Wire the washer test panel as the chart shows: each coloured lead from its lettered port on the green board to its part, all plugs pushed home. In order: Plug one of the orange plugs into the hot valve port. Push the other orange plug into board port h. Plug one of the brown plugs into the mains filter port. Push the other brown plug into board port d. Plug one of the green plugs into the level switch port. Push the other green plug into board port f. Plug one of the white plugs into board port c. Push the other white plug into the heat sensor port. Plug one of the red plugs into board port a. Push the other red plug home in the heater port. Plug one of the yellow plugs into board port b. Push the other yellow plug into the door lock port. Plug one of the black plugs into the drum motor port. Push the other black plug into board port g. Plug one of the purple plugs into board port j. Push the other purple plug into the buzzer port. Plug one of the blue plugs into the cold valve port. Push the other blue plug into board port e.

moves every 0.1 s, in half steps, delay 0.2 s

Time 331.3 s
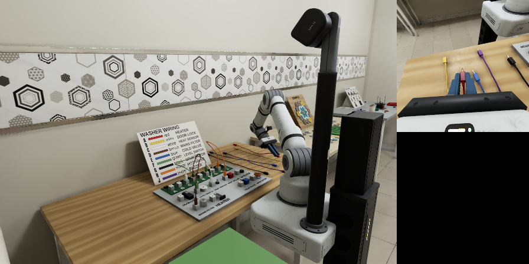C514 R615624613541567438416502446012e597534572

R455404510521502511500
R472438507513502507500
hold
hold
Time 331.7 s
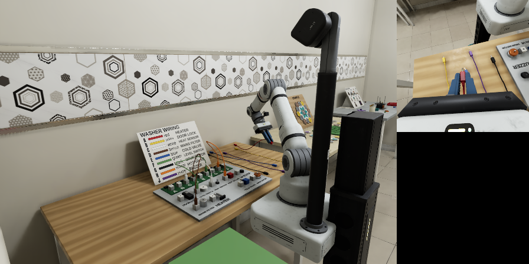C514 R607606615536577448415503447012e595522561

R501502502
hold
R498496501
R484466505508502504500
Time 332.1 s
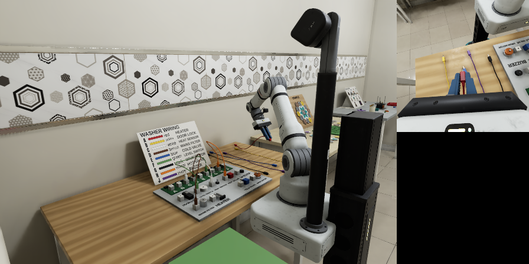C514 R607605615535578448415503447012e595522561

R466426512520502509500
R455398510526502513500
R453394509527502515500
R453398512528502513500
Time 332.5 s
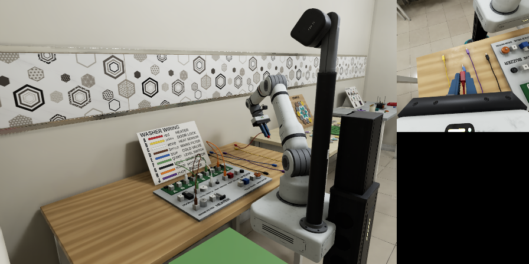C514 R601592617530585457414504449012e594516554

R453398509528502513500
R450398511528502513500
R450398517530502512500
R451396518531504514500
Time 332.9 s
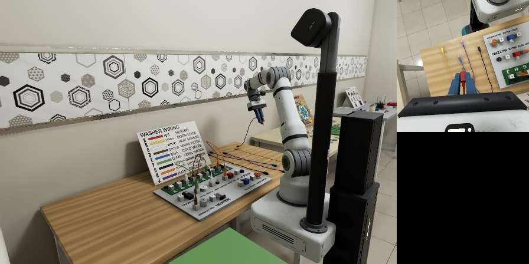C514 R591571619521595475413506451012e593508543

R454394516533504512500
R453396512533504512500
R449398507531504511500
R448406485529504510500
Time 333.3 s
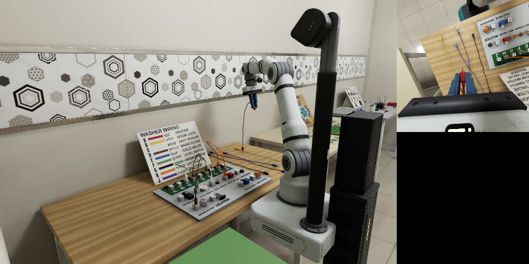C514 R581550622512599497411510455012e593504534

R448414457524506511500
R451430429520504509500
R452444413516504508500
R454456406515504506500
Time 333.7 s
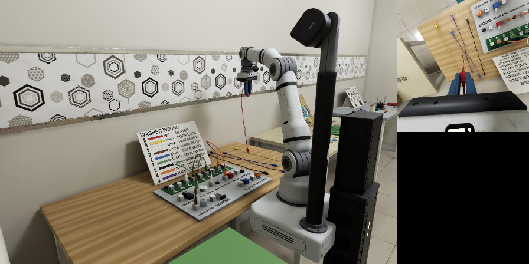C514 R571533617506599513409511460012e593498520

R457460404513502507500
R456460402513502507500
R453460402513502507500
R452460403513502507500
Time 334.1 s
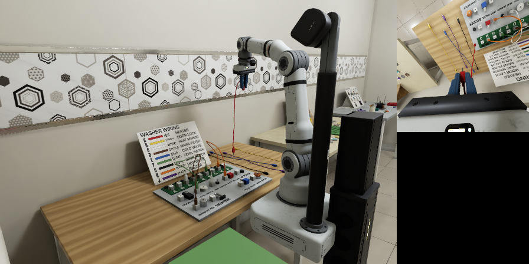C514 R560523595501597526408511463012e598494500

R451460406513500507500
R451460406513500507500
R447464404512498509500
R442472403508496507500
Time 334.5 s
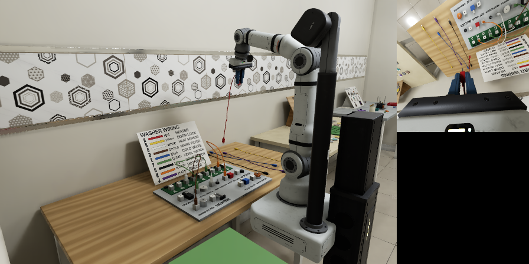C514 R552516577498594535407510465012e606494486

R434482407505496506500
R428492412504496505500
R426496413504494505500
R426500413504494505500
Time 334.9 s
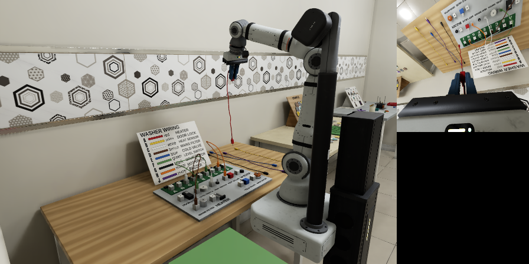C514 R537511555492591541407509464012e613495484

R421502412504494505500
R419504414504494505500
R421502412503494508500
R422502414503496508500
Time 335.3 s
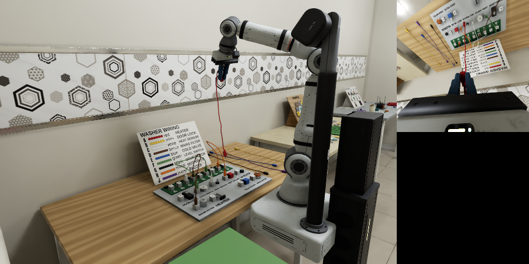C514 R521511537488589544408507460012e612494488

R422500414502498506500
R417504415502498503500
R417504415504498505500
R417504415502498506500
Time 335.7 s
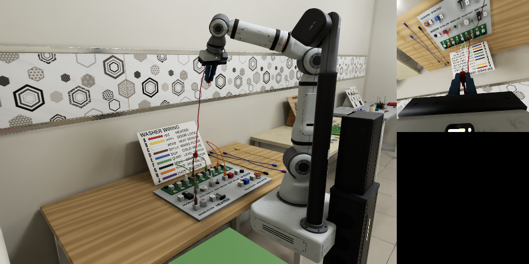C514 R508511521483587546409504459012e602494491

R419506414501498504500
R422512411502500503500
R425520409504502502500
R427524407504502502500
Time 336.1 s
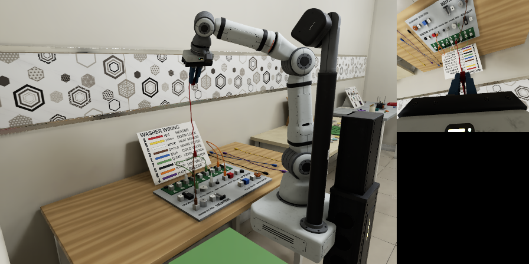C514 R489512501480586548409502459012e587495489

R428528409502504503500
R430532408
R435532408501502504500
R434530410502500506500
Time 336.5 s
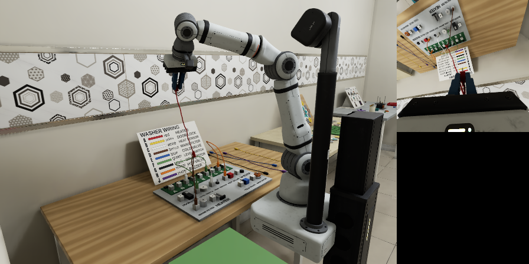C514 R476517484480584550408502461012e569500480

R432526411502500509500
R432526411499500511500
R435528414497500512500
R435530414497498515500
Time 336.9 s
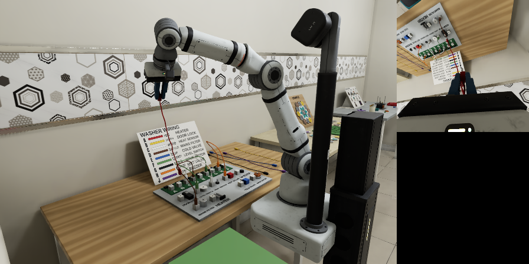C514 R460524462476583551408497462012e554509469

R431532412494496518500
R431534409492496519500
R435540414492498519500
R443558425496498514500
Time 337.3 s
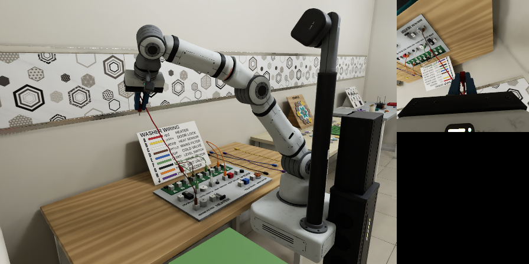C514 R446530444466581547409485460012e541522458

R453578440
R466594466502500499500
R477604490505504491500
R493604521506506485500
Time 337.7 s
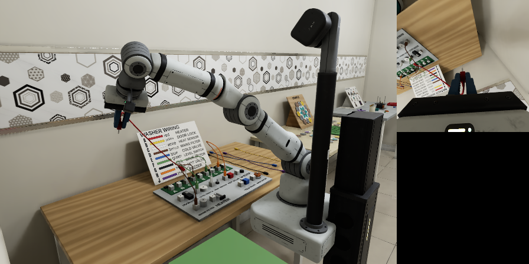C514 R436546431461580546410480460012e533533450

R503598549508508484500
R511584573508510484500
R514574586506510485500
R515572590504508489500
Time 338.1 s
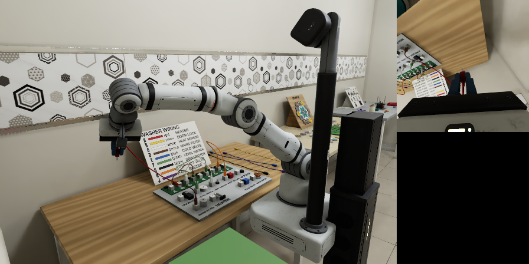C514 R436566440473581552407491465012e533530454

R516572592504508492500
R519570592502508493500
R518572590501506494500
R522566592501506494500
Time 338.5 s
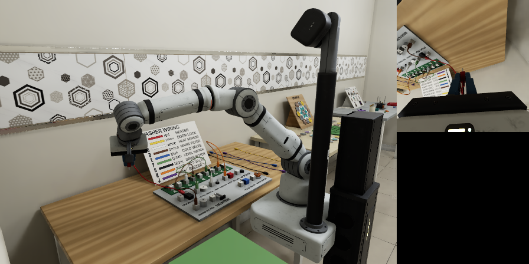C514 R439582459482581556405499470012e536524463

R528560593
R529554592500504497500
R533548596500504500500
R532546599500504500500
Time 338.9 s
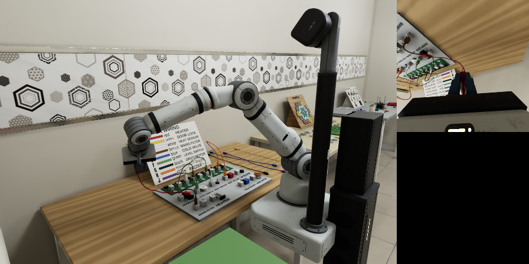C514 R444595478486581557404502473012e538519472

R537546601500504500500
R537546598498504501500
R537544598498504501500
R537544598498504501500
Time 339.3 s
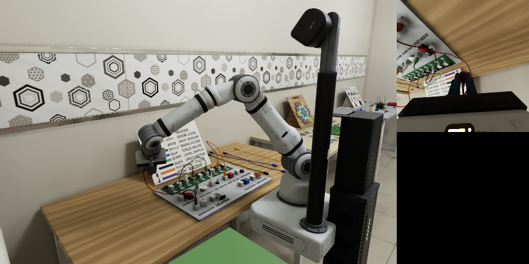C514 R452605499487581557403501476012e542514481

R538544600499506498500
R537548596
R535554587498504501500
R528560567498502501500
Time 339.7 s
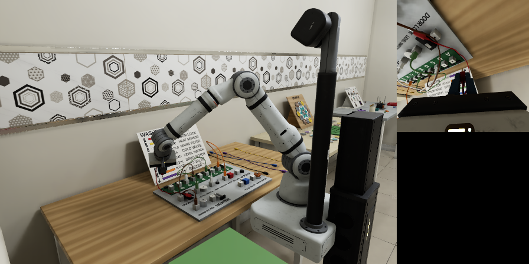C514 R459614520489582556402501479012e543513489

R518560545
R507550522
R502532509
R501514502
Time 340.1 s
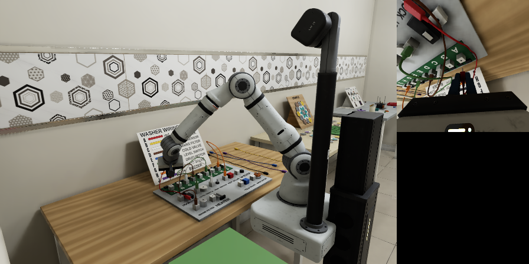C514 R463626530489582556402500480012e539515494

hold
hold
hold
hold
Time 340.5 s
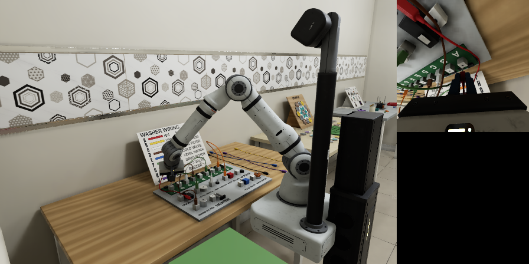C514 R463628531489582556402500480012e538516495

hold
hold
R498500501
R497504500
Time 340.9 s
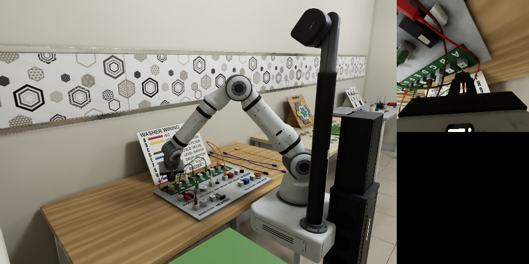C514 R463628531489582556402500480012e538516495

R497510500
R500512500
R500510500
R500510500
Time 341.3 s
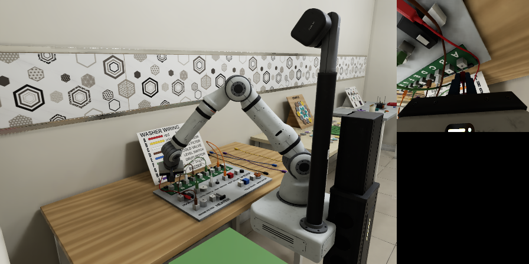C514 R463630531489582556402500480012e537517495

R500510500
R500512500
R499514498
R497514500
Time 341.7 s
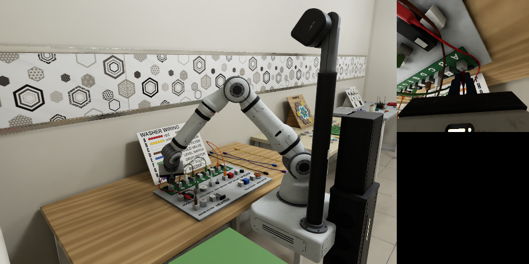C514 R463631531489582556402501480012e536518495

R498514501
R498516501
R498518501
R498520501
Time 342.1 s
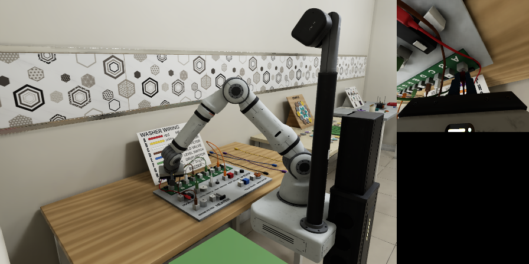C514 R463633531489582556402500480012e535519495

R498516501
hold
hold
hold
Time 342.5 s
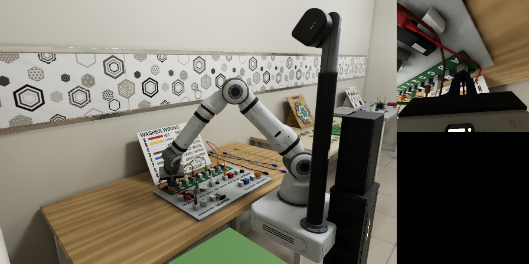C514 R463634531489582556402500480012e535519495

R498508501
R498500501497500500514
R498498501
hold
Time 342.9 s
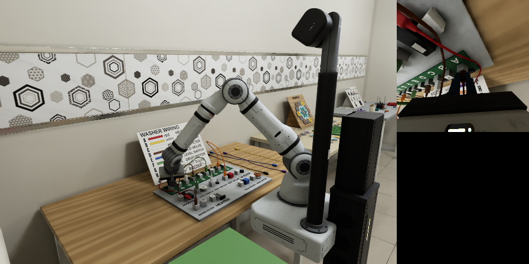C514 R463634531489582556402501480012e535519495

hold
hold
hold
R503466488496498498500
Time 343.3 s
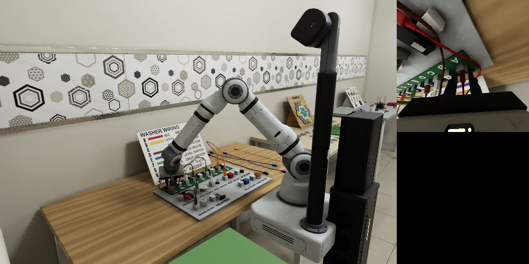C514 R463634531489582556402500480026e535519495

R505434478490496497500
R507418474479496496500
R510426477469494494500
R510436484464492490500
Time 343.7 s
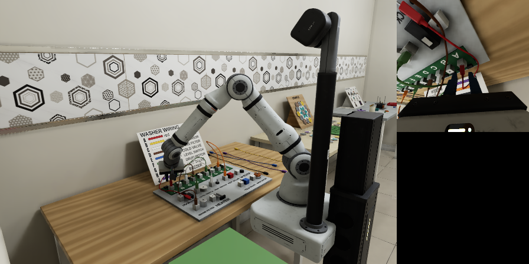C514 R464621527490588547403500478026e542513495

R511442489463490489500
R510446490463490489500
R510446490463490489500
R510444487463490489500
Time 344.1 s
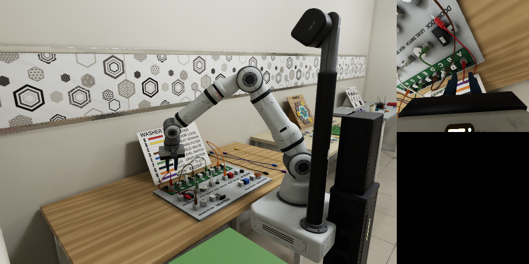C514 R466609524494597522404501471026e551508498

R509444488463490489500
R509446488464492487500
R509448488465490484500
R510454484465488484500
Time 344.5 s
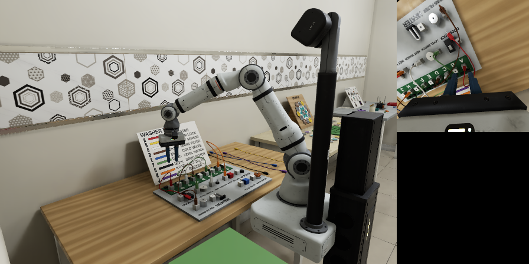C514 R468597521502600496407501464026e553507503

R512466480468486485500
R515486480469484484500
R515510480469480484500
R512536483471480482500
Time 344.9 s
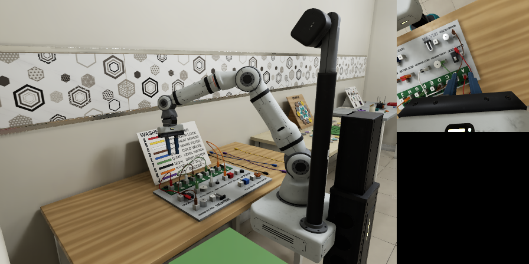C514 R471591517515595474411501454026e549510507

R509552485472480484500
R509562488472480481500
R508564491472480481500
R507564492474482480500
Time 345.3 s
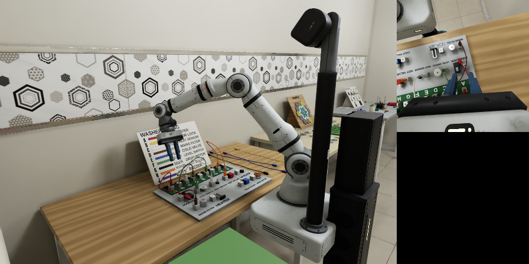C514 R473600515529587461418501442026e539518511

R509564493475482479500
R508564491474482477500
R507564489474480477500
R507564489476480476500
